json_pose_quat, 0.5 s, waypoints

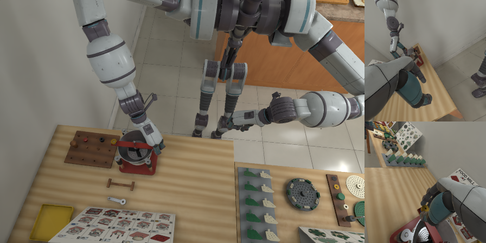R 522 -347 188, -1 2 -100, 80 60 0, 16, tips 21 40 153, 34 76 154, 8 77 154. L 414 23 225, -2 -2 -100, 2 100 -2, 23, tips 21 -28 153, 22 -88 154, 9 -54 93. Base. Camera 916 -216 1113, -50 -2 -87, -9 100 3
{"right": {"position": [0.522, -0.347, 0.188], "rotation": [0.009, -0.446, -0.895, -0.006], "gripper": 0.016, "thumb": [0.021, 0.040, 0.153], "index": [0.034, 0.076, 0.154], "middle": [0.008, 0.077, 0.154]}, "left": {"position": [0.414, 0.023, 0.225], "rotation": [0.012, -0.010, -1.000, 0.008], "gripper": 0.023, "thumb": [0.021, -0.028, 0.153], "index": [0.022, -0.088, 0.154], "middle": [0.009, -0.054, 0.093]}, "base": [0.000, 0.000, 0.000]}

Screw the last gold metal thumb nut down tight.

{"right": {"position": [0.523, -0.348, 0.189], "rotation": [0.007, -0.489, -0.872, 0.000], "gripper": 0.001, "thumb": [0.022, 0.049, 0.150], "index": [0.033, 0.072, 0.153], "middle": [0.008, 0.073, 0.152]}, "left": {"rotation": [0.012, -0.010, -1.000, 0.009], "index": [0.022, -0.089, 0.154]}}
